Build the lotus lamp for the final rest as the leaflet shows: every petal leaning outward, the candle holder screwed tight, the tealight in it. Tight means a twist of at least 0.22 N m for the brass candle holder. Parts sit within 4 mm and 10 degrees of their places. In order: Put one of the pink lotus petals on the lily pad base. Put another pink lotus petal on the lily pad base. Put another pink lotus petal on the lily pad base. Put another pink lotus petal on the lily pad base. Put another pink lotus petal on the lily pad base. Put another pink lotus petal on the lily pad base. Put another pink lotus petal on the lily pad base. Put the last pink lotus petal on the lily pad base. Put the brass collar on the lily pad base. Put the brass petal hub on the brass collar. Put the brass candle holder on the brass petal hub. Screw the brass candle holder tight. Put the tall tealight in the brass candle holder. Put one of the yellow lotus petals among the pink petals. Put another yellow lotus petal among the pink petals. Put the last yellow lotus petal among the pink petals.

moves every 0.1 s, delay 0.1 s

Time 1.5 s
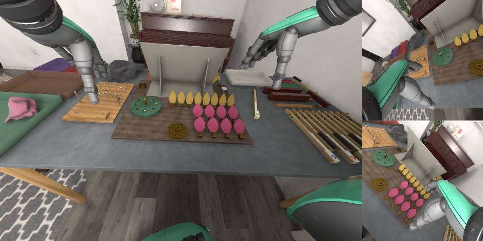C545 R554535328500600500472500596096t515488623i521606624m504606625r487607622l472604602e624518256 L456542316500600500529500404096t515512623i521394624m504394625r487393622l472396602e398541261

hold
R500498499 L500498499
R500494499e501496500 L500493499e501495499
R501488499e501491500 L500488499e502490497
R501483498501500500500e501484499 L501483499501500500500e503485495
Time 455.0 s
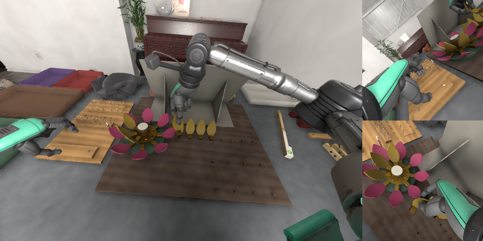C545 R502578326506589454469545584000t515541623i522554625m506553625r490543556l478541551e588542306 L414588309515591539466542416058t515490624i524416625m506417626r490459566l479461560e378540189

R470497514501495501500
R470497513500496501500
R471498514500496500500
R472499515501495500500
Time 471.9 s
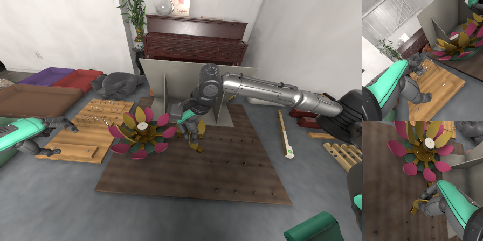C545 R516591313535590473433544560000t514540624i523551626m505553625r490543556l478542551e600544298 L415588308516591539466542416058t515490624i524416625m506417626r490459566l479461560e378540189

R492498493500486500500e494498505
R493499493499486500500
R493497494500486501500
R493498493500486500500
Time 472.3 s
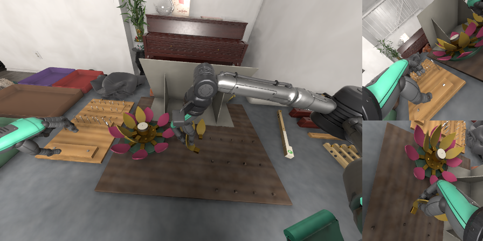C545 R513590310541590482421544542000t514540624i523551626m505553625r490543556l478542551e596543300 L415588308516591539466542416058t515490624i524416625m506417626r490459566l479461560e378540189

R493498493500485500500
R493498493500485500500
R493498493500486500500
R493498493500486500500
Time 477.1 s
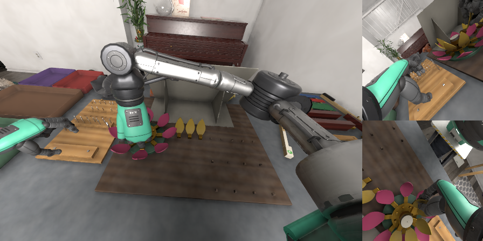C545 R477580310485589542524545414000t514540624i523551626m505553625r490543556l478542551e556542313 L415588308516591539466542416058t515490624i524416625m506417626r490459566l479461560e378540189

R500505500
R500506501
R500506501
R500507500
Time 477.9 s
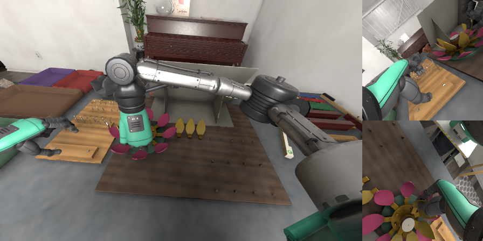C545 R477586310485589542523545414000t514539624i525550626m508553625r490543556l478542551e556545313 L415588308516591539466542416058t515490624i524416625m506417626r490459566l479461560e378540189

R500506500
hold
hold
hold
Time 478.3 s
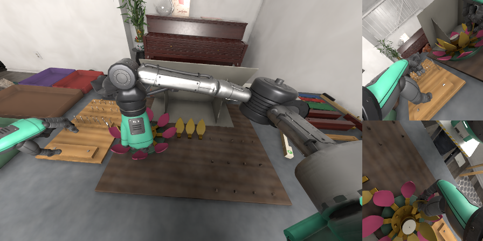C545 R477588311485589542523545414000t514539624i525549626m509553625r490543556l478542551e556546313 L415588308516591539466542416058t515490624i524416625m506417626r490459566l479461560e378540189

R499500500500502501500
R499500500499505502500
R499500500499506502500
R499500500500506502500t507534482i493482491m496483490
R500500500500504502500
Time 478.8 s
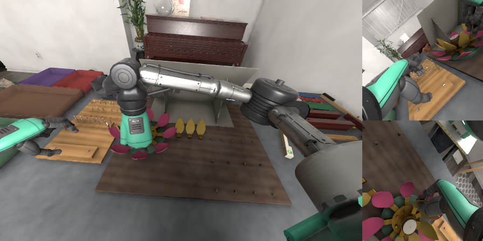C545 R477588311485589542516544412000t514539624i525549626m509553625r490543556l478542551e557546313 L415588308516591539466542416058t515490624i524416625m506417626r490459566l479461560e378540189

hold
hold
hold
R500501499
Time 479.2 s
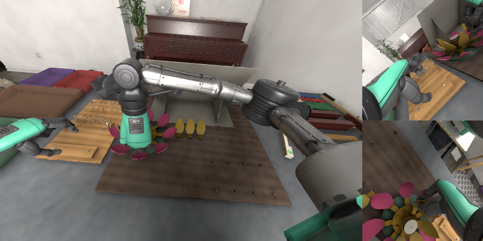C545 R477588311485589543514545412000t514539624i525550626m506554625r490543556l478542551e558547313 L415588308516591539466542416058t515490624i524416625m506417626r490459566l479461560e378540189

hold
R500501499
R500501500
R500502500t508534481m498482489
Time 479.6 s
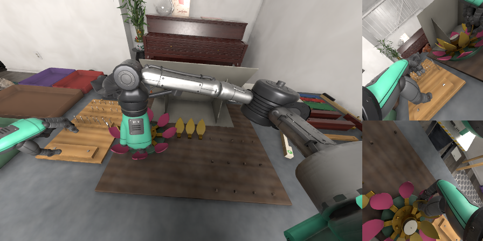C545 R477589311485589543514545412000t514539624i525550626m506554625r490543556l478542551e558547313 L415588308516591539466542416058t515490624i524416625m506417626r490459566l479461560e378540189

R500502499
R500502499
hold
hold
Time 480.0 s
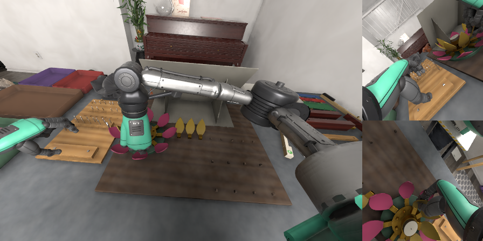C545 R477589310485589543514545412000t514539624i525549625m507553625r490543556l478542551e558548313 L415588308516591539466542416058t515490624i524416625m506417626r490459566l479461560e378540189

R501500500
hold
Rt509535482
R500500499
R500501499
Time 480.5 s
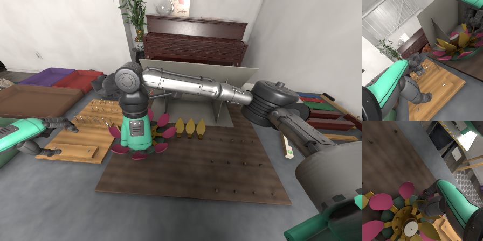C545 R477590310485589543514545412000t514539624i525549625m507553625r490543556l478542551e558548313 L415588308516591539466542416058t515490624i524416625m506417626r490459566l479461560e378540189

hold
R500502500
R500503500
R500502500
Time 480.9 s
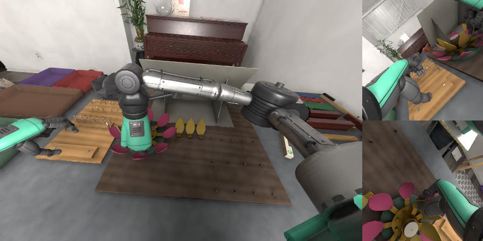C545 R477591310485589543514545412000t514539624i525549625m507553625r490543556l478542551e558548313 L415588308516591539466542416058t515490624i524416625m506417626r490459566l479461560e378540189

R500501500
hold
hold
Rt507527487i495486493m498486492
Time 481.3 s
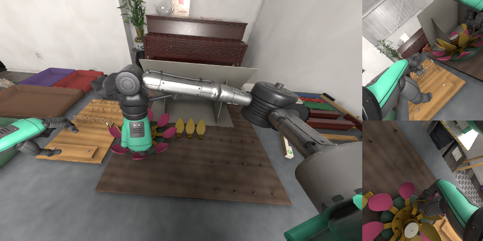C545 R477591310485589543514545412000t514539624i525549625m507553625r490543556l478542551e558548313 L415588308516591539466542416058t515490624i524416625m506417626r490459566l479461560e378540189

Rt502510497i498495498m499495498
R499500501t500499500i502500500m501501500
Rt501499500
Rt501498500i501501500m501502500
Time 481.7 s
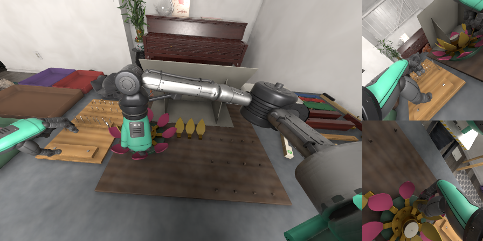C545 R477591311485589543514545412001t514537624i524552626m507554626r490543556l478542551e558548313 L414588308516591539466542416058t515490624i524416625m506417626r490459566l479461560e378540189

R500500500i501503500m501502500
Rt501495500i501508500m500506500r500499501l500499501
Rt501490500i500514499m500510500r500500503
Rt500492500i499511499r500498506l501498505
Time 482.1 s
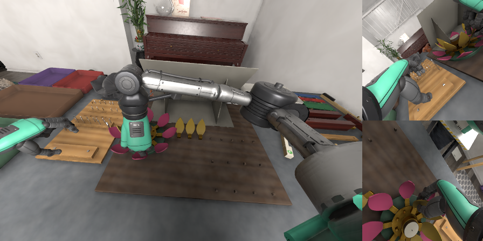C545 R477591311485589543514545412009t515533624i525557626m507559625r490543557l478542551e558548313 L415588308516591539466542416058t515490624i524416625m506417626r490459566l479461560e378540189

Rt500497500m499505500r500499503l501499503
Rr500497504l501499505
Rr500498504l500499504
Rl500499504
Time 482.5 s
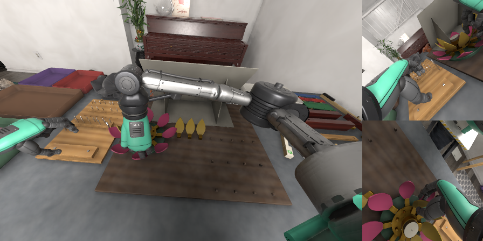C545 R477591311485589543514545412022t515528624i524566625m506566625r490540563l479539557e558548313 L415588308516591539466542416058t515490624i524416625m506417626r490459566l479461560e378540189

hold
Rr500501501
Rr500501501
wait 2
R501497499499498498500
R501494498497495497500
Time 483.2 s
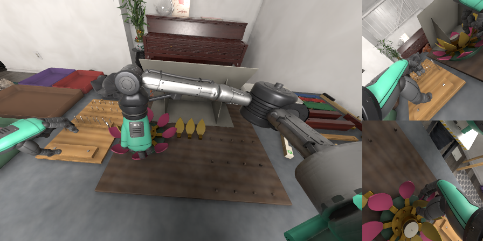C545 R477591311485589543514545412022t515528624i524566625m506566625r490540566l479539559e558548313 L415588308516591539466542416058t515490624i524416625m506417626r490459566l479461560e378540189

R501490498496492496500
R502488497495490494500e490490501
R501485496493491494500e489484502
R501482496491494495500e490481501
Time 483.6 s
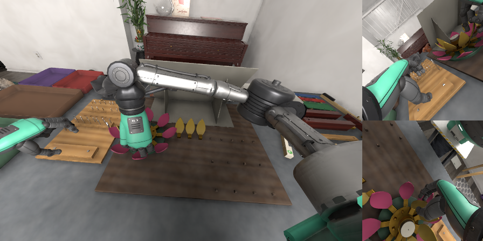C545 R477587309487592536526538411022t515528624i524566625m506566625r490540566l479539559e555546313 L415588308516591539466542416058t515490624i524416625m506417626r490459566l479461560e378540189

R502480496491497496500e493480501
R503480497493499497500e497479500
R502486498495500498500e498484500
R500489499e499487499
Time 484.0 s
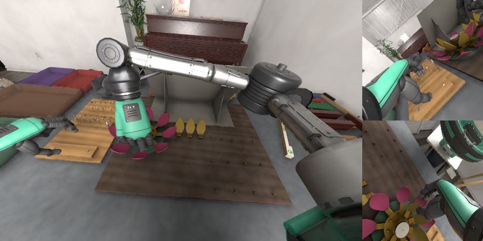C545 R478578307491597523534525409022t515528624i524566625m506566625r490540566l479539559e552535313 L415588308516591539466542416058t515490624i524416625m506417626r490459566l479461560e378540189

hold
R500498500
hold
hold
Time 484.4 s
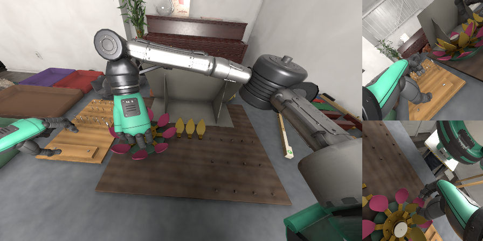C545 R478577307491597522534523409022t515528624i524566625m506566625r490540566l479539559e552534313 L414588308516591539466542416058t515490624i524416625m506417626r490459566l479461560e378540189

R502498500500504499500t500499500m500501500
R504497500500509499500
R507495500500513500500
R509494500500517501500
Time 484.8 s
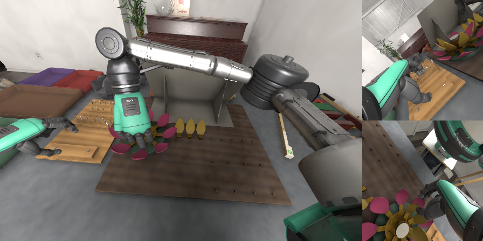C545 R479576307493597522528523407023t515528624i524566625m506566625r490540566l479539559e553534313 L415588308516591539466542416058t515490624i524416625m506417626r490459566l479461560e378540189

R510494500500519500500
R510494501499519500500e518496499
R509495501499518500500
R509496502500518500500
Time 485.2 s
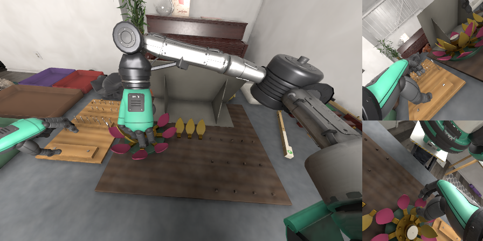C545 R483574307499597523502523403023t515527624i524566625m506567625r490540566l479539559e560533313 L415588308516591539466542416058t515490624i524416625m506417626r490459566l479461560e378540189

R508498503500518500500
R508500504500519500500
R508501504500519500500
R508500504500518501500e519498496
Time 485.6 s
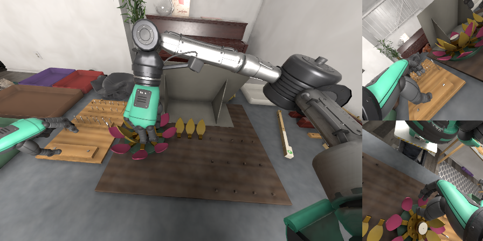C545 R488573309507597522471523407023t515527624i524566625m506567625r490540566l479539559e570533312 L415588308516591539466542416058t515490624i524416625m506417626r490459566l479461560e378540189

R508500504500518501500e518497496
R508500504500518500500e517498496
R509501504499518500500
R509501505500519500500
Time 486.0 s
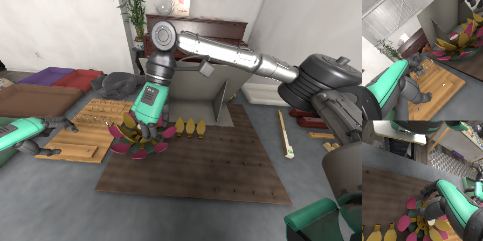C545 R491573310511597520450523416023t515527624i524566625m506567625r490540566l479539559e575532310 L415588308516591539466542416058t515490624i524416625m506417626r490459566l479461560e378540189

R509501504500519500500
R509500503500518500500
R508500504500518500500
R508500504500518500500
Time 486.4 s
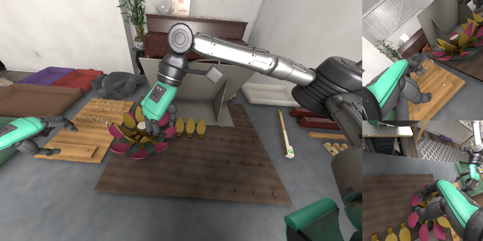C545 R495573312516597515429522434023t515527624i524566625m506567625r490540566l479539559e583532307 L415587308516591539466542416058t515490624i524416625m506417626r490459566l479461560e378540189

R509500504500518500500e516496492
R509500503500519500500
R509500503500519501500
R509500504500518500500
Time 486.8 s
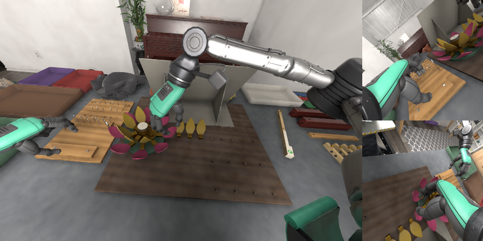C545 R499574313520597510411522459023t515527624i524566625m506567625r490540566l479539559e591532303 L415588308516591539466542416058t515490624i524416625m506417626r490459566l479461560e378540189

R508500504500518500500
R508500504500518500500
R508500504500518500500
R508500504500518500500
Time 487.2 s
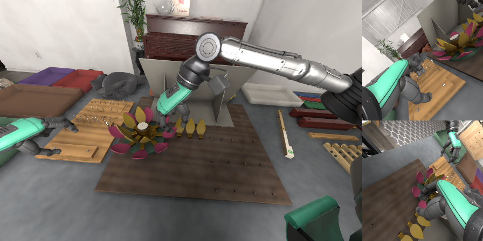C545 R503574315522598503404522485023t515527624i524566625m506567625r490540566l479539559e597532300 L415588308516591539466542416058t515490624i524416625m506417626r490459566l479461560e378540189

R508500505500519500500
R508501506500519500500e510496492
R508501507500518500500
R508501508500518500500
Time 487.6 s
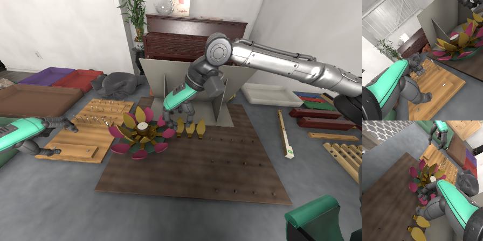C545 R506575317522598497403522513023t515527624i524566625m506567625r490540566l479539559e601531297 L414588308516591539466542416058t515490624i524416625m506417626r490459566l479461560e378540189

R508501508500518500500
R507501508500518500500
R507501508500518500500
R508501508501519500500
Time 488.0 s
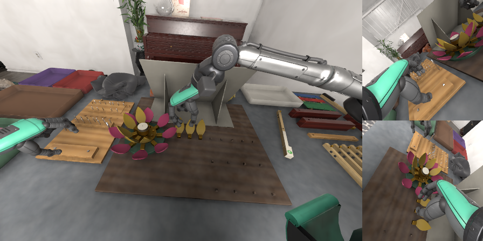C545 R510575321520598491410522539023t515527624i524566625m506567625r490540566l479539559e604532295 L415588308516591539466542416058t515490624i524416625m506417626r490459566l479461560e378540189

R508502507501519500500
R508502507500518500500
R507502507500518500500
R507502508500518499500
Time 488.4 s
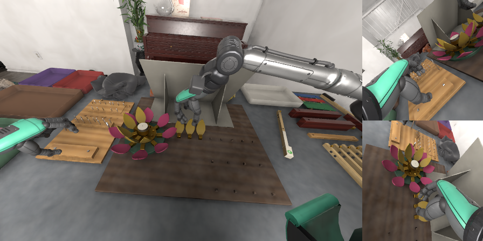C545 R513576323517598487423521560023t515527624i524566625m506567625r490540566l479539559e605532293 L415588308516591539466542416058t515490624i524416625m506417626r490459566l479461560e378540189

R508502509500518499500e502496498
R508501509500519500500
R508500508500519500500
R508501507501518500500
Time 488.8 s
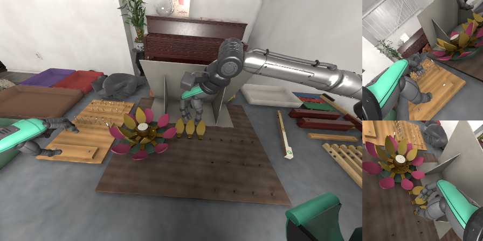C545 R516577328512598482445522581023t515527624i524566625m506567625r490540566l479539559e606532292 L414589309516591539466542416058t515490624i524416625m506417626r490459566l479461560e378541190

R508501508501518500500
R508502508500518500500
R508502508500518500500
R509502509500518499500
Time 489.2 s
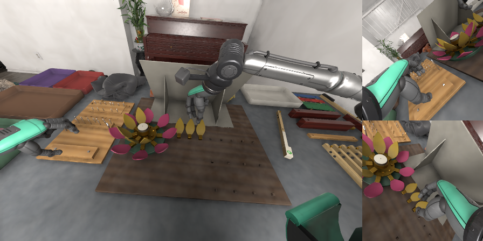C545 R519578330507598480466521592023t515527624i524566625m506567625r490540566l479539559e606532292 L414589309516591539466542416058t515490624i524416625m506417626r490459566l479461560e378540190

R511503512500518499500
R514505516500518500500
R517511519500517500500
R517516520500514500500
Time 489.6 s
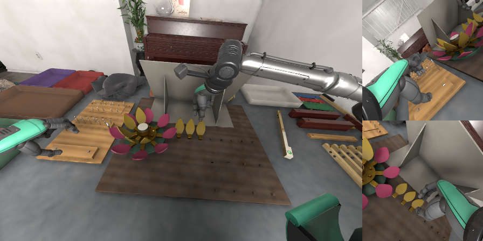C545 R525580337500598478496522598023t515527624i524566625m506567625r490540566l479539559e606533292 L414589309516591539466542416058t515490624i524416625m506417626r490459566l479461560e378540190

R511516516500508500500
R505513510e499500501
R501507505
hold
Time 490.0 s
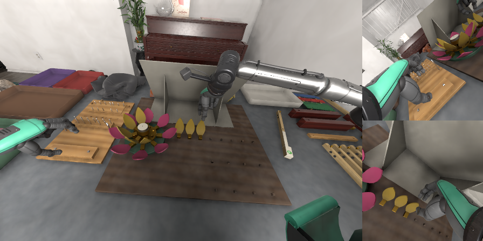C545 R529586342498598478506522597023t515527624i524566625m506567625r490540566l479539559e606533292 L414588308516591539466542416058t515490624i524416625m506417626r490459566l479461560e378540189

hold
hold
R500504497
R500510496499499500500
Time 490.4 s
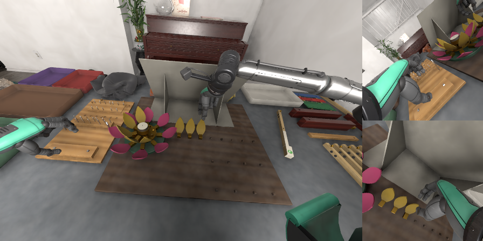C545 R529586343498598478505522597023t515527624i524566625m506567625r490540566l479539559e606533292 L415588308516591539466542416058t515490624i524416625m506417626r490459566l479461560e378540189

R500515495495499500500
R501518495492500500500
R501519495490500500500
R500518495489500500500
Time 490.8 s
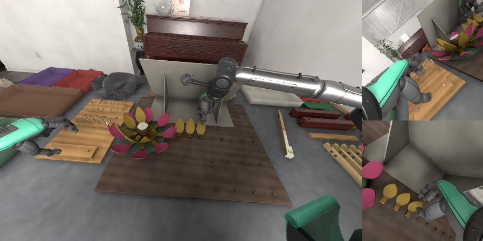C545 R529592340499596472505528596023t515527624i524566625m506567625r490540566l479539559e606534293 L415588308516591539466542416058t515490624i524416625m506417626r490459566l479461560e378540189

R500512497492500501500
R500507498495500501500
R500503499
hold
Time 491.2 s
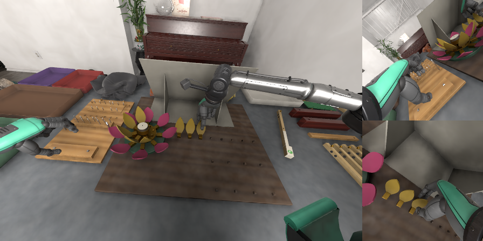C545 R529597338498592460504540592023t515527624i524566625m506567625r490540566l479539559e604536294 L415588308516591539466542416058t515490624i524416625m506417626r490459566l479461560e378540189

hold
hold
Rt500505500i499496501m500495500
hold
Rt500505500i500495500m500495500
